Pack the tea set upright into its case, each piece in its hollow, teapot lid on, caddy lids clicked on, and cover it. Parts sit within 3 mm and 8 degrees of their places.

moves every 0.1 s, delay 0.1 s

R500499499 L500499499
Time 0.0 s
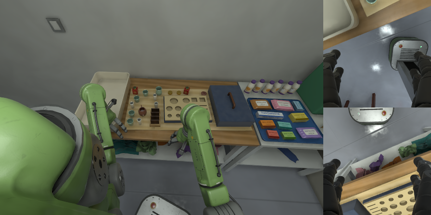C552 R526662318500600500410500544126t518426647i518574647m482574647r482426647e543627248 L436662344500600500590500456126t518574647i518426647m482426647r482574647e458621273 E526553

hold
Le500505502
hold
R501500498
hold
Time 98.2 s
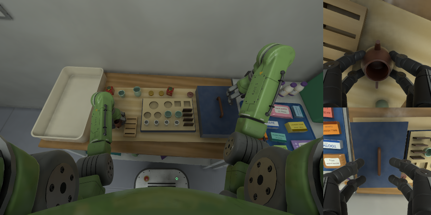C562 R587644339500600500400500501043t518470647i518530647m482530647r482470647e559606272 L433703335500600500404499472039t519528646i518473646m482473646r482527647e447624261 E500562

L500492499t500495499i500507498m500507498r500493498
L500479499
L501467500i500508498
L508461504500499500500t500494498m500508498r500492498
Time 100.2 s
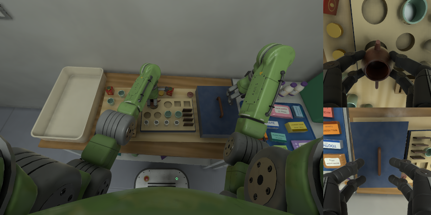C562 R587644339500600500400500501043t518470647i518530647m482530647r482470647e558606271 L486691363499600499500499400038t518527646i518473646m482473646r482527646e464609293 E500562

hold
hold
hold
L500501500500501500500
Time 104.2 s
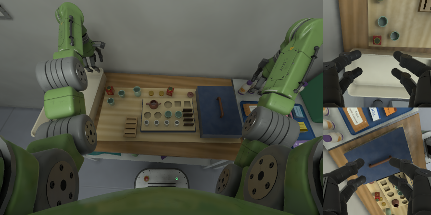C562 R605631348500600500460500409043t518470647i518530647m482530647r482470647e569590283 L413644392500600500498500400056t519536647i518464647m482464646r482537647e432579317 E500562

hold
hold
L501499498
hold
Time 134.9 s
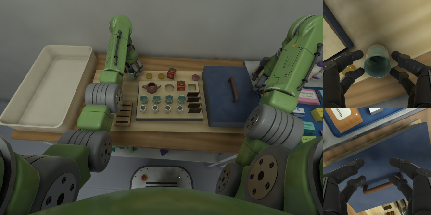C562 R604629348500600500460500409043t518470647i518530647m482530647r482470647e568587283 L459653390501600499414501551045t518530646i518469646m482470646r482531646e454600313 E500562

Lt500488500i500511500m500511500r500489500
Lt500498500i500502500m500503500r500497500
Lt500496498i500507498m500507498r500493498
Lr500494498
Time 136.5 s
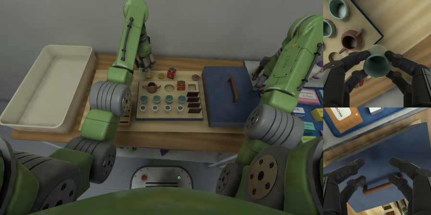C562 R604629349500600500460500409043t518470647i518530647m482530647r482470647e568587283 L481633379500600500433500574024t519520646i518481645m482480646r482519646e464592307 E500562

Re501503503 L536500481500519500500e515497489
L536500480500518499500
L536501480500518500500
L538500480500517500500e516499492
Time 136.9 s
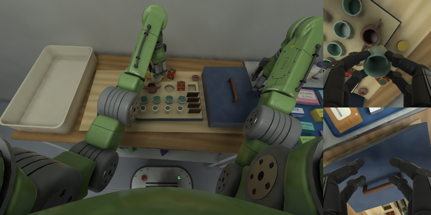C562 R604630349500600500460500409043t518470647i518530647m482530647r482470647e568589284 L497634371500600500455500589024t519520646i518480646m482480646r482519646e470593302 E500562

L535509482499512500500e515503493
L530518484499507499500e512508493
L517523490
L505520496
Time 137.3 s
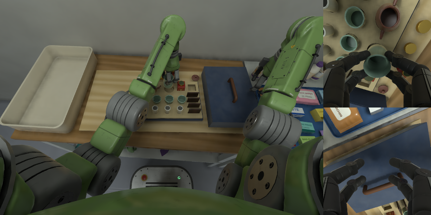C562 R604630349500600500460500409043t518470647i518530647m482530647r482470647e568589284 L509641365500600499467501594024t519520646i518480646m482480646r482519646e475595298 E500562

L499513498
hold
L499499499501500500500
hold
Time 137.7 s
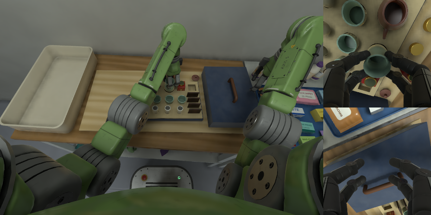C562 R604629349500600500460500409043t518470647i518530647m482530647r482470647e568589284 L509644365500600499467501594024t519520646i518480646m482480646r482519646e475598298 E500562

hold
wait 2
L498499499
L498499499
hold
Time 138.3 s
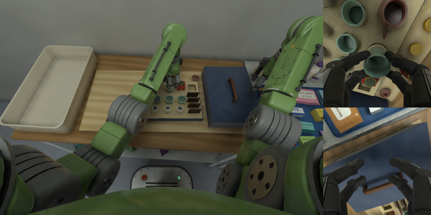C562 R604630349500600500460500409043t518470647i518530647m482530647r482470647e568589284 L509644365500600500467500594024t519520646i518480646m482480646r482519646e475598298 E500562

hold
L498502499501500496500
L497505500502500494500
L497506499502500495500
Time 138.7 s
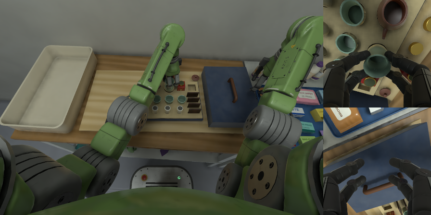C562 R604630349500600500460500409043t518470647i518530647m482530647r482470647e568589284 L509646365504600501467501594024t519520646i518480646m482480646r482519646e473600297 E500562

L498506499t499496499i501505498r501495498
L498505499500500500500
L498504499499500502500
L501506500499500504500
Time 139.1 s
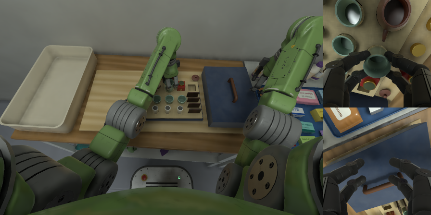C562 R604630349500600500460500409043t518470647i518530647m482530647r482470647e568589284 L508648365505600501467501594023t518520646i518481645m482480646r482519645e473602296 E500562

L503508500499500505500
L502506500499500504500
hold
hold
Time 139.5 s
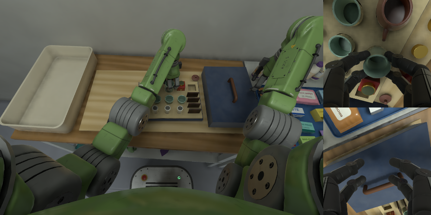C562 R604630349500600500460500409043t518470647i518530647m482530647r482470647e568589284 L509650366499600499467500594023t518520646i518480645m482480646r482519645e475601298 E500562

hold
Rt500498500i500503500m500503500r500498500 Lt500497499i501504499m501504499r501497499
Rt500496500i500504500m500504500r500497500 L499499499t500499500i500501500m500501500r500499500
Rt500497500r500497500 Lt500501500i500499500m500499500r500501500
R497499500 L500498499t500502500i500499500m500499500r500501500
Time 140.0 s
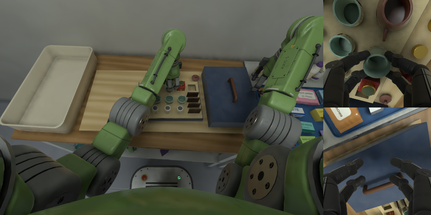C562 R604630349500600500460500409049t518467647i518533647m482533647r482468647e568589284 L509650366499600500467500594025t518520646i518480646m482479646r482519645e475601298 E500562

R484501506e496507505 L500497499t500502500i500498500m500498500r500502500e501498501
R469504513e496506505 L499494499t500503500i500498500m500498500r500503500e501497502
R456506519 L496484499t500506500i500494500m500494500r500507500
R450506522 L491473498t500508500i500490500m500492500r500509500
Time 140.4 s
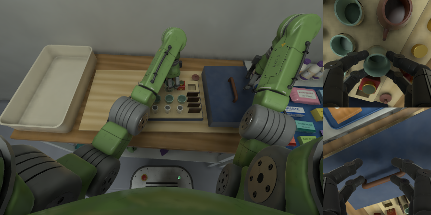C562 R593631354500600500460500409050t518467647i518533647m482533647r482467647e564590286 L509647366499600500467500594032t518524646i518476646m482476646r482523646e475599298 E500562

R446507523 L474474495500499500500i500489500r500509500
R446507523 L457481493499497500500i500495501r500506501
R447506523 L447489492499494500500m500498501r500502501
R448506524 L444493491500492500500
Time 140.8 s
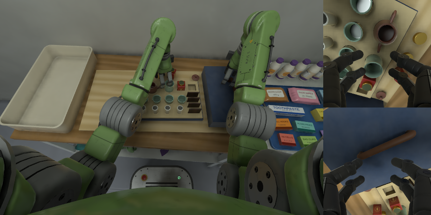C562 R572634364501600499460500409050t518467647i518533647m482533647r482467647e557593292 L494638364500600500463500593047t518530646i518468647m482470646r482531646e467596294 E500562

R447507524 L444495491500490500500
R447507523 L445495491499488500500i500501500
R447507523 L444495491499487501500
R447506523 L443495491499487501500
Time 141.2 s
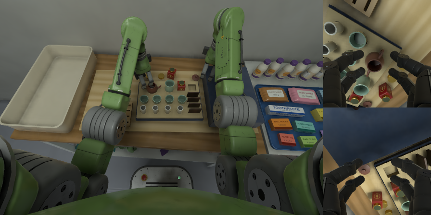C562 R550637374501600499460499409050t518467647i518533647m482533647r482467647e549595300 L472636360500600500448500586046t518530646i518469647m482469647r482531647e457596287 E500562

R447507523 L443495491499487500500
R448507523 L444495490499487500500
R448507522 L445494490499487501500
R449506521 L445494491500487501500
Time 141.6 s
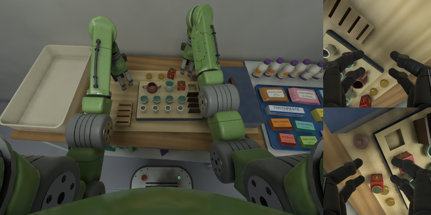C562 R528641384501600499460499409050t518467647i518533647m482533647r482467647e539594310 L448634357501600500433501574046t518530646i518469647m482469647r482531647e449595283 E500562

R457505519 L445495491500488501500
R467503515 L445495491500488501500
R482501508 L446495491499487500500
R495500502 L447494491500488500500
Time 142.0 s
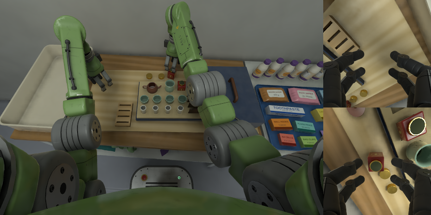C562 R513643391501600499460499409050t518467647i518533647m482533647r482467647e532591316 L425632354501600500421501561046t518530646i518469647m482469647r482531647e442594282 E500562

L447493490500490501500
L449494490500492501500
L456494492500495501500
L467496494
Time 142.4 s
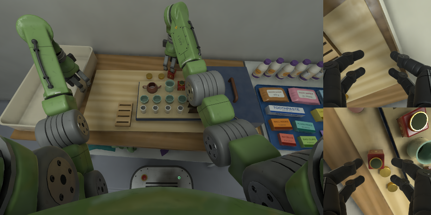C562 R513643391500600500460500409050t518467647i518533647m482533647r482467647e532591316 L404630350502600500414501551046t518530646i518469647m482469647r482531647e434592283 E500562

L482497496
L495498498
hold
hold
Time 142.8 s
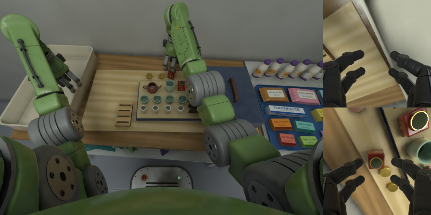C562 R513643391500600500460500409050t518467647i518533647m482533647r482467647e532591316 L399629349501600500414501551046t518530646i518469647m482469647r482531647e432591284 E500562

hold
hold
R501499499 L502499499
L503499499
R502499499
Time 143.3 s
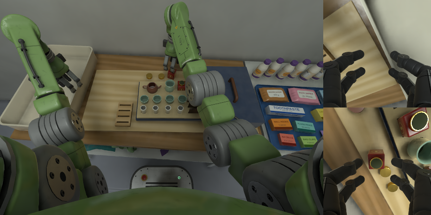C562 R514643391500600500460500409050t518467647i518533647m482533647r482467647e532591316 L400629350501600500414501551046t518530646i518469647m482469647r482531647e432591284 E500562

hold
hold
hold
R502513499e500498501 Le498507504
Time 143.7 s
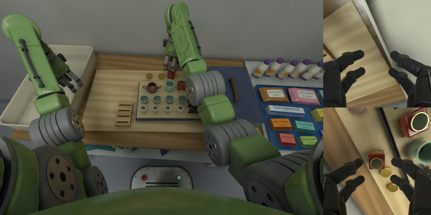C562 R514643391500600500460500409050t518467647i518533647m482533647r482467647e532591316 L400629350501600500414501551046t518530646i518469647m482469647r482531647e432591284 E500562

R502526498
R502530498
R501523500 L501499499
R501514499
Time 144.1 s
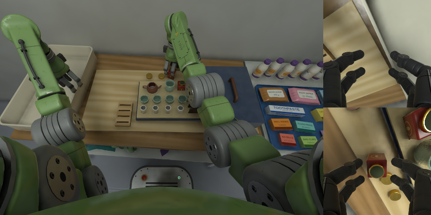C562 R514653391500600500460500409050t518467647i518533647m482533647r482467647e532594316 L400629350501600500414501551046t518530646i518469647m482469647r482531647e432593284 E500562

hold
hold
hold
Rt500506500i500494500m500494500r500506500
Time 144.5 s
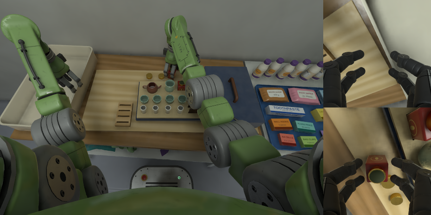C562 R514655391500600500460500409050t518467647i518533647m482533647r482467647e532595316 L400629350501600500414501551046t518530646i518469647m482469647r482531647e432593284 E500562

Rt500511500i500489500m500489500r500511500
Rt500504499i500494499m500494499r500505499
Rt500501500i500498500m500498500r500501500
Rt500503499i500496499m500496499r500503499
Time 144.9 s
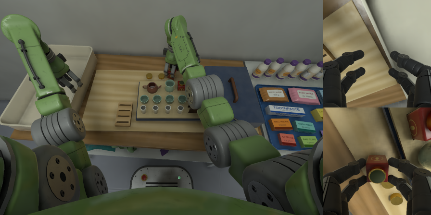C562 R514655391500600500460500409039t518472646i518527647m482527647r482472646e532595316 L400629350501600500414501551046t518530646i518469647m482469647r482531647e432593284 E500562

Rt500508499i500491498m500491498r500510498
Rt500511497i500486496m500486496r500514496
Rr500513497
R501498499
R501495499t500508498
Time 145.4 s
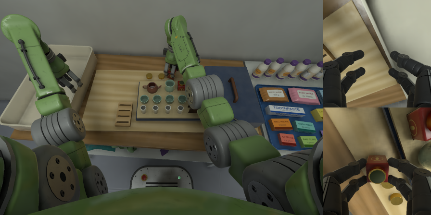C562 R514655391500600500460500409035t518475646i518526646m482526646r482475646e532595316 L400629350501600500414501551046t518530646i518469647m482469647r482531647e432593284 E500562

R501485499
R501473499
R503462498500499500500
R506457494
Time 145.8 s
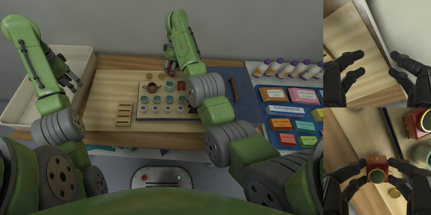C562 R514645391500600500460500408035t518475646i518526646m482526646r482474646e532591316 L400629350501600500414501551046t518530646i518469647m482469647r482531647e432593284 E500562

R514462486500496500500
R524476476499490500500
R532489469499485500500
R534496468499482500500
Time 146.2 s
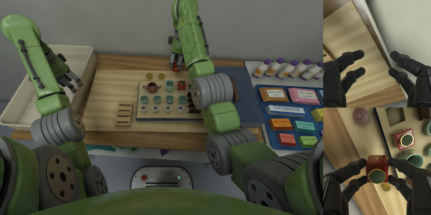C562 R523634383500600501472501404035t518475646i518526646m482526646r482474646e537589308 L400629350501600500414501551046t518530646i518469647m482469647r482531647e432593284 E500562

R535500468499482500500
R535502467499482500500
R531509470499485499500
R525520475498491499500
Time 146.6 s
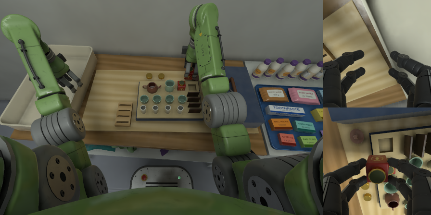C562 R536635370499600501496501400035t518475646i518526646m482526646r482474646e544593295 L400629350501600500414501551046t518530646i518469647m482469647r482531647e432593284 E500562

R517527483498496500500
R509526492499498500500
R503518497
R501508499
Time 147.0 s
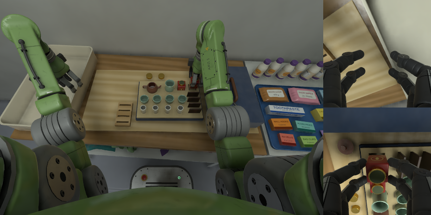C562 R540645366499600500500500400035t518475646i518526646m482526646r482474646e546599291 L400629350501600500414501551046t518530646i518469647m482469647r482531647e432593284 E500562

R500501499
hold
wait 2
R500500499500499500500
R500502499
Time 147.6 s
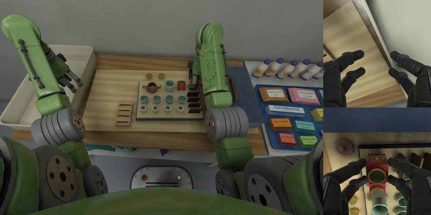C562 R540645366500600500500500400035t518475646i518526646m482526646r482474646e546599291 L400629350501600500414501551046t518530646i518469647m482469647r482531647e432593284 E500562

R500503499
R500506499
R500509499
R500512499
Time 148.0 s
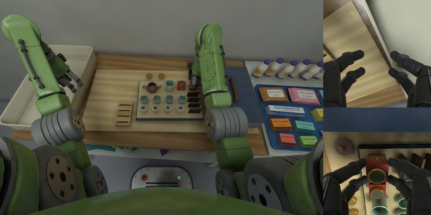C562 R540648366500600500501500400035t518475646i518526646m482526646r482474646e546601291 L400629350501600500414501551046t518530646i518469647m482469647r482531647e432593284 E500562

R501512498
R501507498
hold
hold
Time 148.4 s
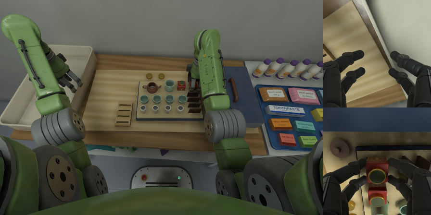C562 R540651366500600500501500400035t518475646i518526646m482526646r482474646e546603290 L400629350501600500414501551046t518530646i518469647m482469647r482531647e432593284 E500562

Rt500507498i500491498m500491498r500509498
R500499499t500502499i500497499m500497499r500503499
Rt500499500i500501500m500501500r500499500
R500498499t500499500i500501500m500501500r500499500
R501497499t500498500i500502500m500502500r500498500
R501494499t500498500i500502500m500502500r500498500
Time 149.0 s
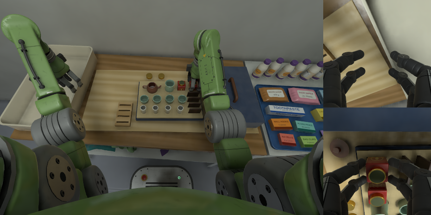C562 R540651366500600500501500400039t518473647i518528646m482527646r482472647e546603290 L400629350501600500414501551046t518530646i518469647m482469647r482531647e432593284 E500562

R501485499t500496500i500504500m500504500r500496500
R500477499t500497500i500503500m500503500r500497500
R500474499
R500477499t500499500
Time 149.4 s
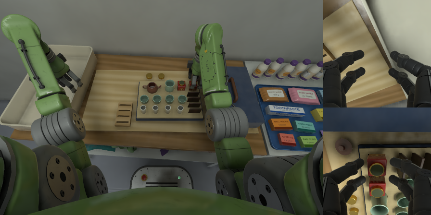C562 R540643366500600500501500400046t518469647i518531646m482531646r482469647e546598291 L400629350501600500414501551046t518530646i518469647m482469647r482531647e432593284 E500562

R501486499
R501495499
hold
Rm500501500
R501500501500501500500t500503500i500497500m500497500r500503500
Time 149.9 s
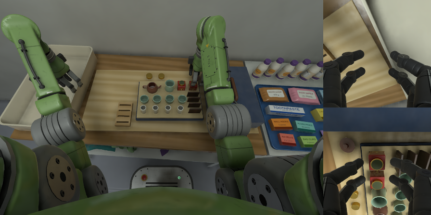C562 R540640366500600500501500400046t518469647i518531646m482531646r482469647e546596291 L400629350501600500414501551046t518530646i518469647m482469647r482531647e432593284 E500562

R502500509500505500500t500505500i500495500m500495500r500505500
R504501519500509500500t500505500
R505502523500513500500t500505500i500495500m500495500r500505500
R505502522501516500500t500505500i500495500m500495500r500505500
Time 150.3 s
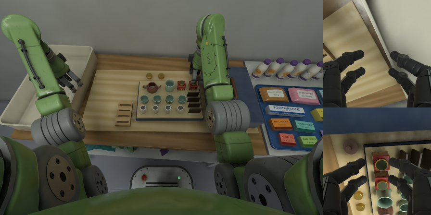C562 R541640373500600499489499401036t518474647i518526646m482526646r482474647e546595298 L400629350501600500414501551046t518530646i518469647m482469647r482531647e432593285 E500562

R505502520501518500500i500495500m500495500r500505500
R504501520501518500500t500503499i500496499m500496499r500504499
R504501520501517500500t500506498i500491497m500491497r500509497
R504501520501517499500t500501500i500499500m500499500r500502500
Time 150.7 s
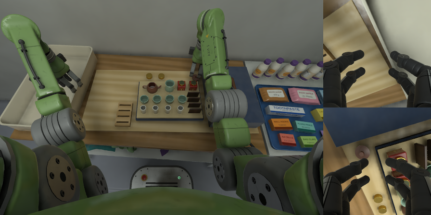C562 R543641381500600499467499406027t518478646i518522646m482521646r482478646e546594307 L400629350501600500414501551046t518530646i518469647m482469647r482531647e432593284 E500562

R504502521501514499500t500503499i500495499m500495499r500505499
R504502521501511500500t500497501i500503502m500504502r500496502
R503501513t500498501r500497501
R502499504501502500500
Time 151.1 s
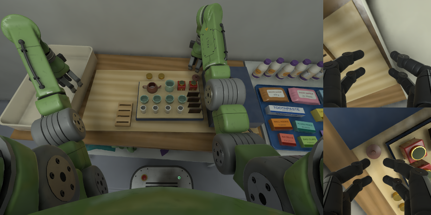C562 R544642390500600499450499413023t518480646i518519646m482519646r482481646e547592314 L400629350501600500414501551046t518530646i518469647m482469647r482531647e432593284 E500562

hold
Ri500501500
R500501498
R501512498501498500500
